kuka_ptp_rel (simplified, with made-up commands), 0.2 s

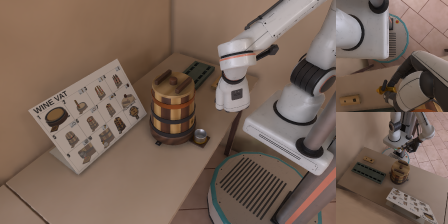R joints -73 -2 121 -47 98 -96, 251 233 1023, 61 -62 -49, -52 15 -84, 0, tips 23 51 175, 24 82 177, 9 64 89, -15 60 80, -31 60 72. Torso joints 483. Camera -69 865 1533, 53 -51 -68, -69 -72 0

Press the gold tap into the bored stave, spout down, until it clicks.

PTP_REL {A1 -2.38, A2 2.24, A3 0.22, A4 -1.51, A5 -0.09, A6 -4.79}
GRIP(0.0)
